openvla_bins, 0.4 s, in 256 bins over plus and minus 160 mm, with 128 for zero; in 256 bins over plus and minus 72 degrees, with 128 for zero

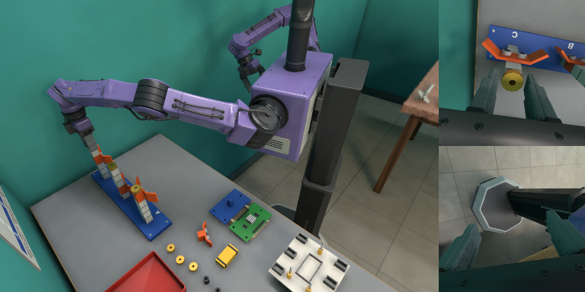R 180 -270 1186, 48 80 37, 65 -3 -76, 94. L -466 -4 933, 6 77 64, 72 41 -56, 38. Base. Camera 758, -6 -76 -64

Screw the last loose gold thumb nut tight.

128 128 128 128 128 128 255 128 128 128 125 82 90 0 128 128 128
